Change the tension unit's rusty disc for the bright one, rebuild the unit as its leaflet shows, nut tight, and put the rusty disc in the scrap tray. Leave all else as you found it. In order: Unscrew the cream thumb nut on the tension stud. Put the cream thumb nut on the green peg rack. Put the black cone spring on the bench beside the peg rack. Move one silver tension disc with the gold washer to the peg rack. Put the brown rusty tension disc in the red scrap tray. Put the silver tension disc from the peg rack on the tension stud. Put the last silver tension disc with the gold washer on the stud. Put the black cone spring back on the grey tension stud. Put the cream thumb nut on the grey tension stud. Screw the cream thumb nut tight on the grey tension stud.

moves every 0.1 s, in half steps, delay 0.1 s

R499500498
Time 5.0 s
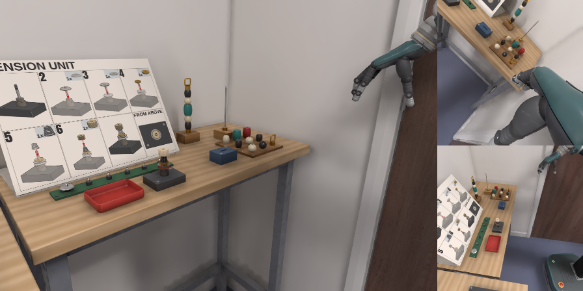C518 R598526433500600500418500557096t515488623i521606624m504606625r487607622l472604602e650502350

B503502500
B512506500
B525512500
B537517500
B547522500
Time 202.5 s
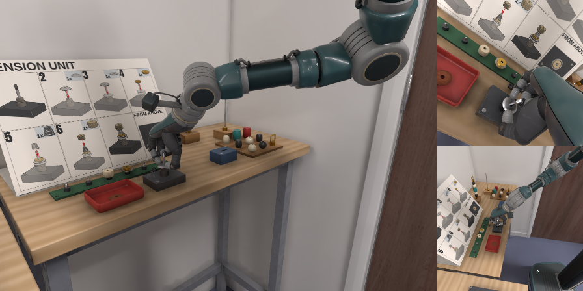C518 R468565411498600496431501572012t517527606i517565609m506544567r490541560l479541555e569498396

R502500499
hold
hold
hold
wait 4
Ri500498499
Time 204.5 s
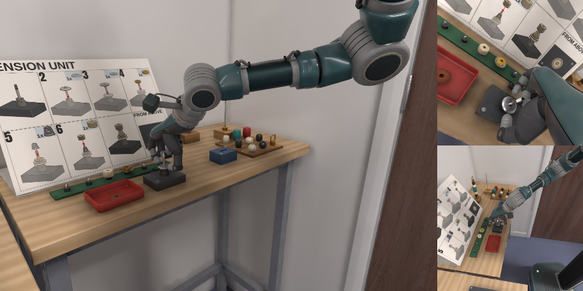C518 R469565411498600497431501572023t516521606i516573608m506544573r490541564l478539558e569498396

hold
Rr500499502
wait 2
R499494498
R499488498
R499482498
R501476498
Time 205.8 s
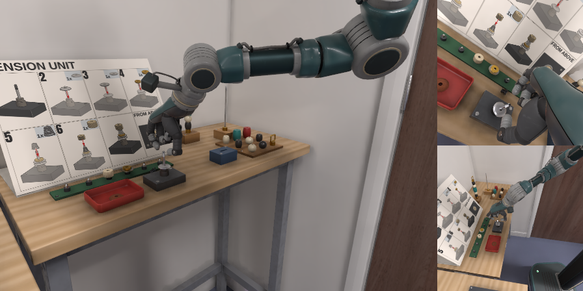C518 R468555412498600497431501572023t516521606i516573608m506544574r490540566l478539559e570496398

R448482514
R434502518
R431512521
R435518520
R441520520
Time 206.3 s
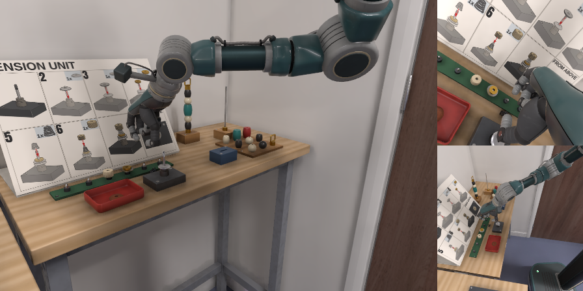C518 R454554416498600496431501572023t516521606i516573608m506544574r490540566l478539559e558497399

R451528518
R460538513
R477542506
R490540501
R501536498
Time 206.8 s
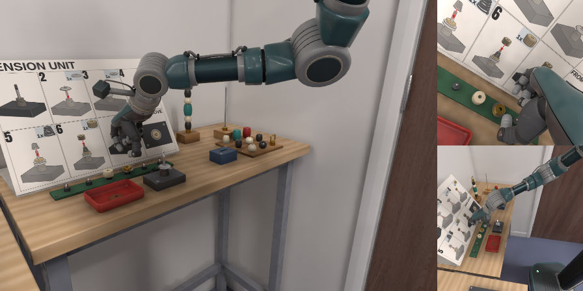C518 R444562420498600496431501572023t516521606i516573608m506544574r490540566l478539559e545500397

R503532497
R501526498
R501522496
R501518498
R501512498e497498503
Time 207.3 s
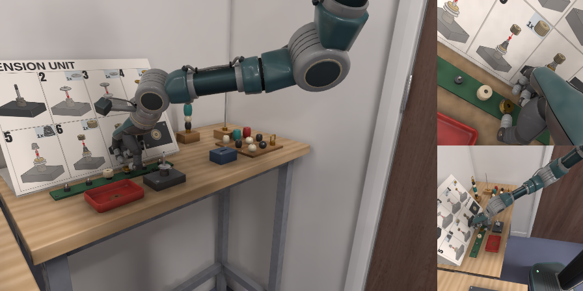C518 R444570420498600496431501572023t516521606i516573608m506544574r490540566l478539559e544502394

R499506498
hold
hold
R501498498
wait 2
Rt501505500i501495500
hold
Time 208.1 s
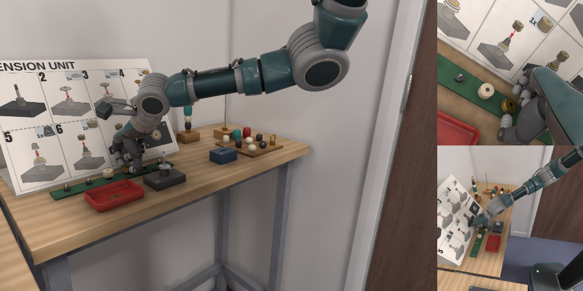C518 R444571420498600497431501572023t516521606i516573608m506544574r490540566l478539559e543501394

Ri501495500
Rt500502500i500495500
Ri500495500
Rt500502500i500495500
Rt501503500i501495500
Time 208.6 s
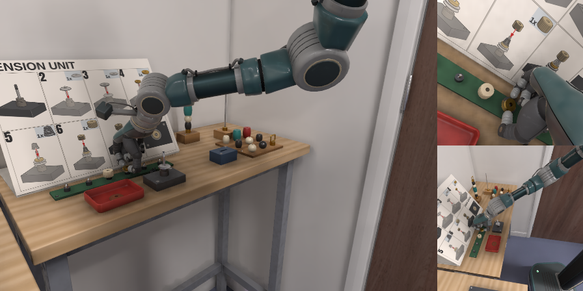C518 R444571420498600497431501572014t517526606i517565608m506544574r490540566l478539559e543501394

Rt500500499i500499500
Rt500502498i500497498m500500498r500501498l501500499
Rm500500497r500500497l501500497
Rt500503499i501496498m500500497
Rm500500497r500500497
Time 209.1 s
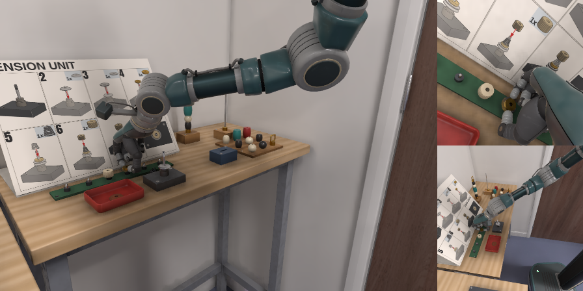C518 R444571420498600497431501572013t517526606i517565608m507544572r490540564l479539557e543501394

Rm500500497r500500497l500501498
Rm500500497
hold
Rm500500498r499501499l500500499
R499496498
R499492498
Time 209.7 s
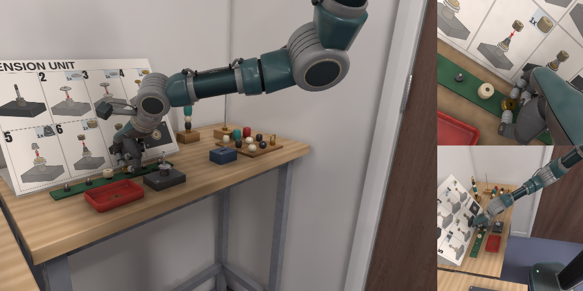C518 R444571420498600497431501572013t518527607i518565608m507544568r490540561l479540555e543501394

R499488498
R499486498
R501482498
R501478496
R503476495
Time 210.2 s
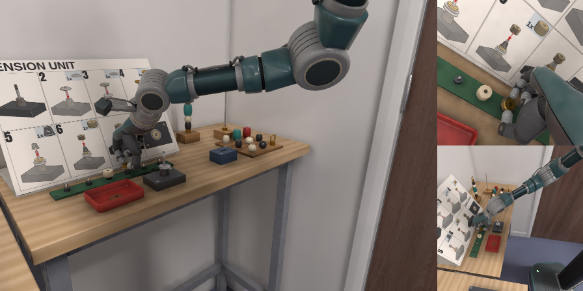C518 R444569420498600497431501572013t518527607i518565608m507544567r490541560l478540554e544501395

R502474493
R505468495
R507462496
R510456497
R511456495
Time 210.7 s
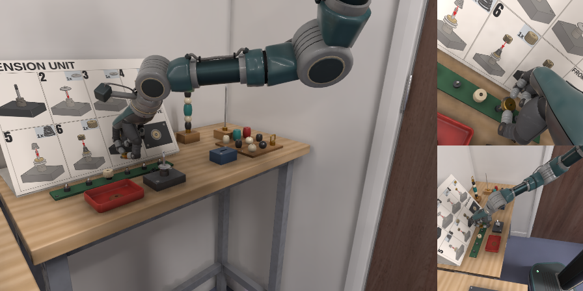C518 R445561420498600497431501572013t518527607i518565608m507544567r490541560l478540554e546500397

R515460494
R520466490
R532478487
R539490485
R545498481
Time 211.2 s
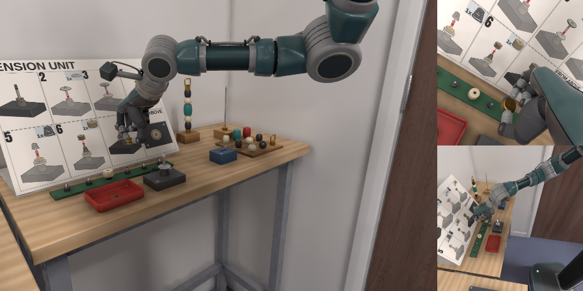C518 R450552418497600497431501572013t518527607i518565608m507544567r490541560l478540554e552498399

R543498482e541490505
R541498482
R539498483
R537500483
R533500485
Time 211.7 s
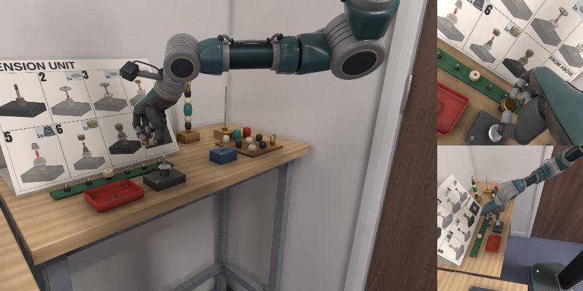C518 R460552415498600497431501572013t518527607i518565608m507544567r490541560l478540554e562496400

R529502486
R525502487
R520504490
R512504492
R507506494
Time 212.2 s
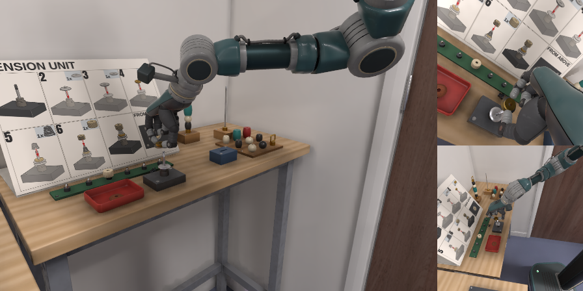C518 R467553412498600497431501572013t518527607i518565608m507544567r490541560l478540554e569495400

R503506495
hold
hold
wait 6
R501500496
R503502495
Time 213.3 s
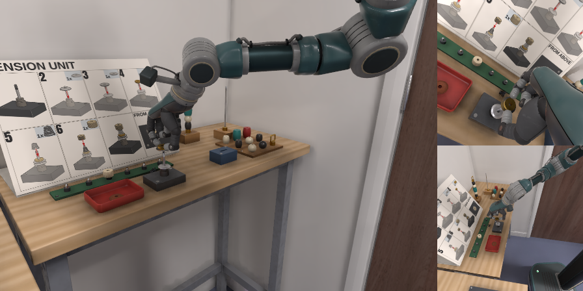C518 R468554412498600497431501572013t518527607i518565608m507544567r490541560l478540554e569495399

hold
R503502497t498502499r500501499
hold
hold
hold
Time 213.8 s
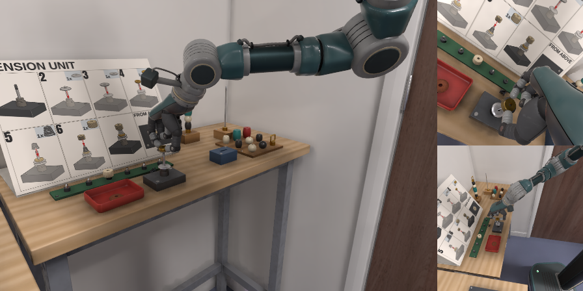C518 R469555411498600497431501572013t516527607i518565608m507544567r490541560l478540554e570495399

hold
R501502498
R501504498
R501504498
R501504498
R501506496
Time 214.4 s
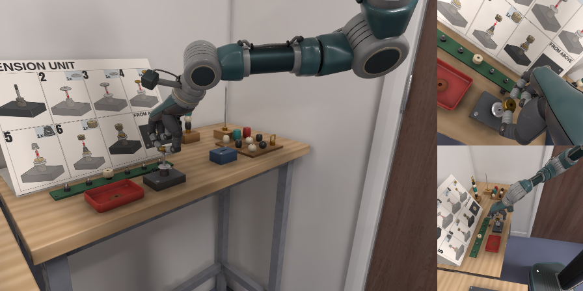C518 R469555412498600497431501572013t516527607i518565608m507544567r490541560l478540554e570495399

R501506496
R501506498
R501506498
R501508498
R501508498
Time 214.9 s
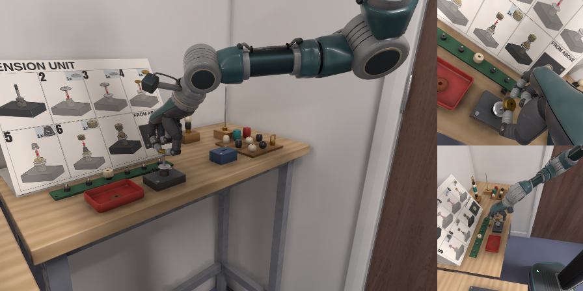C518 R469557411498600497431501572012t516527607i518565608m507544567r490541560l478540554e570496398

R501508498
R503508497
R503510497
R503512497t501502498
R501494498
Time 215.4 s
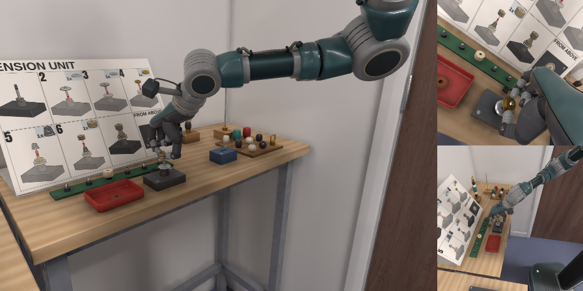C518 R469559411498600497431501572012t516527607i518565608m507544567r490541560l478540554e570497397

hold
hold
hold
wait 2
R499500498
R499504498
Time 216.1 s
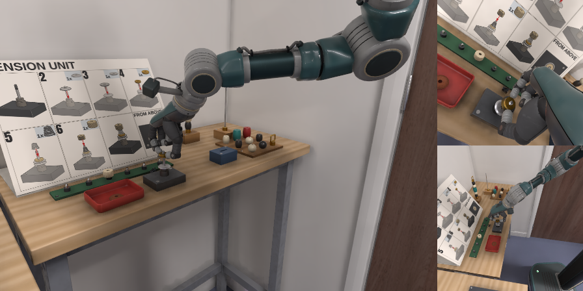C518 R469559412498600497431501572012t518527607i518565608m507544567r490541560l478540554e570496398

R499506496
R498506494
R501508496
R501512498
R501512498
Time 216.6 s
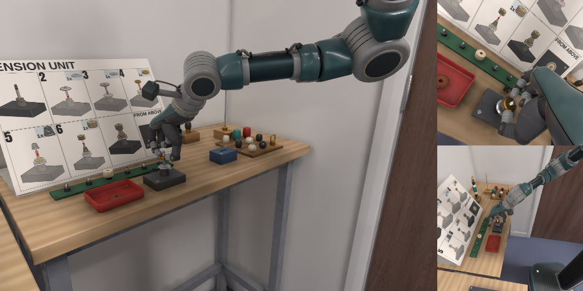C518 R469560411498600497431501572012t518527607i518565608m507544567r490541560l478540554e570497397

R499510498
R499508498
hold
R501502498
hold
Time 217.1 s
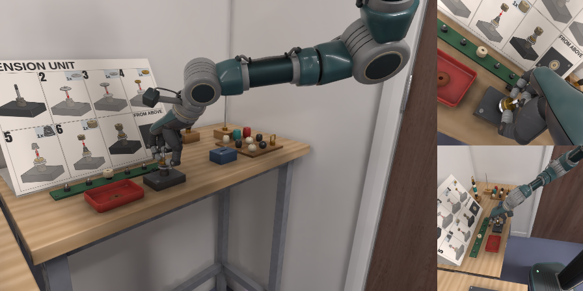C518 R469563411498600496431501572012t518527607i518565608m507544567r490541560l478540554e569498396

hold
R499500496
Rt499501499
hold
hold
Ri500497499
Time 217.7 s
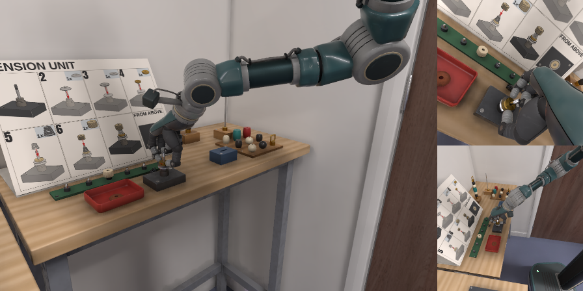C518 R469563411498600497431501572012t517527607i518565608m507544567r490541560l478540554e569498396

Rt501500500i500501500
Rt500499500
Rt500498500i500502500
Rt499496500i499505500m500500501r500500501l500500501
Rt499494500i499507500m500500504r500500502l500500502
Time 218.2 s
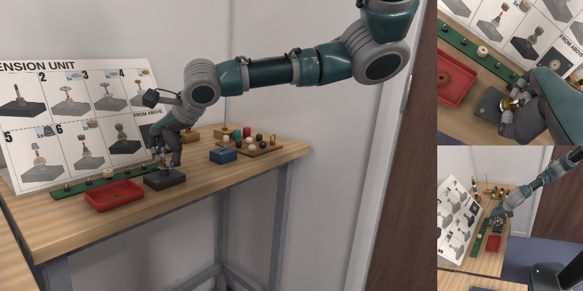C518 R469563411498600497431501572014t517526607i518566608m507544567r490541560l478540554e569498396

Rm500500505r500500503l500500503
Ri500503499m500500505r500500503
hold
Rm500500502r500500502l500500502
Rr500500502
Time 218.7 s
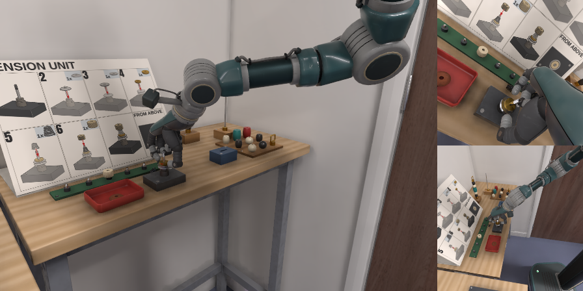C518 R469563411498600497431501572023t516520607i517573607m507544573r490541564l478540558e569498396

hold
Rr500499501l501499501
Rr500499501
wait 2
R501494498
R501488498
R500478500
R500468500
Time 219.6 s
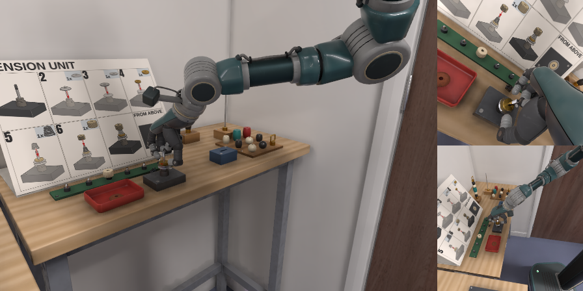C518 R469562411498600497431501572023t516520607i517573607m507544574r490540566l479539559e569498396

R498458499
R499454496500498500500
R495458497500492500500
R494464502500484500500
R493474506500476500500
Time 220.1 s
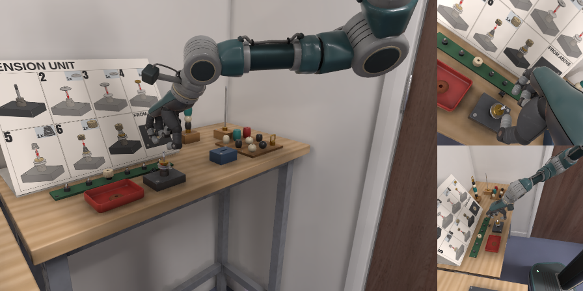C518 R468552412498600496428501570023t516520607i517573607m507544574r490540566l479539559e570495399

R494480510502468499500
R492486508502464499500
R490488509500462500500
R489492511500462500500
R487496512501462502500
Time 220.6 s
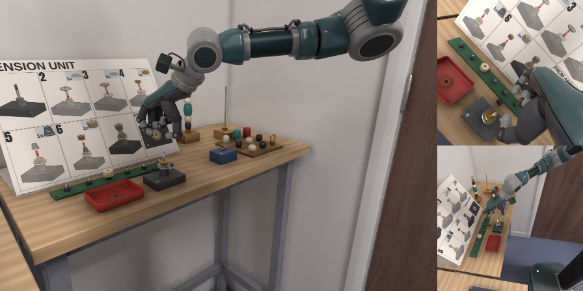C518 R466548414499600497411501546023t516520607i517573607m507544574r490540566l479539559e570488406

R487498514502462501500
R489500513502462499500
R487502514500462500500
R485504513500462500500
R487502514501462502500
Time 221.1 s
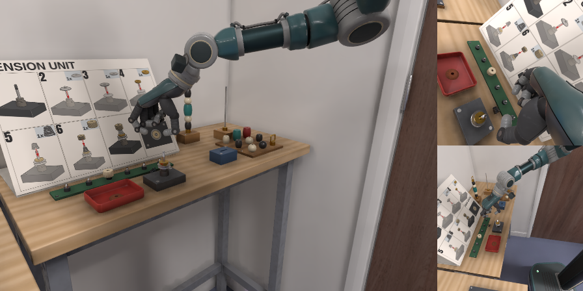C518 R462549418500600497401500515023t516520607i517573607m507544574r490540566l479539559e567481412

R489502511502460501500
R489504511502460501500
R489508505500462500500e467494509
R492512502500462500500
R494516502502462499500
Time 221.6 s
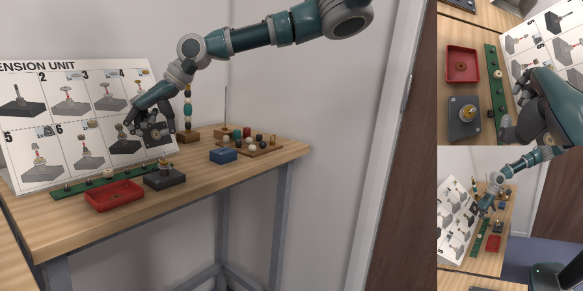C518 R459550422500600498402500482023t516520607i517573607m507544574r490540566l479539559e560478416

R498522501502460499500
R501526496502460501500
R501528498501462502500
R501526498502462499500
R499522498502466499500
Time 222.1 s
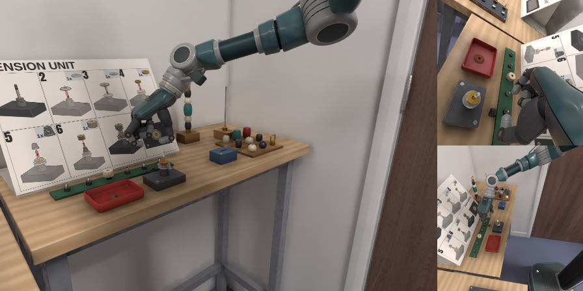C518 R459557422500600499413500450023t516520607i517573607m507544574r490540566l479539559e553481414

R499518496502470499500
R501514498500478500500
R501506498500486500500
R501502498
hold
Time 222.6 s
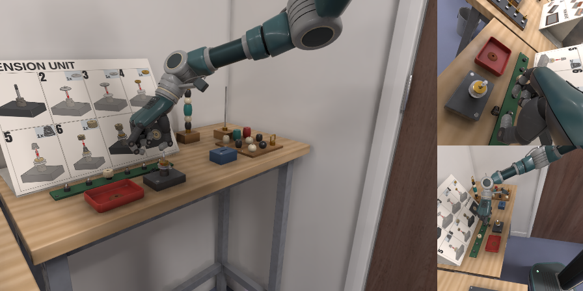C518 R459561422500600500425500434023t516520607i517573607m507544574r490540566l479539559e545483412

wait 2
Rt500500501i499501502
Rt501496508i498508510
R501498498t503485516i498520517
Rt501474516i499526514
Rt498473508i501520506
hold
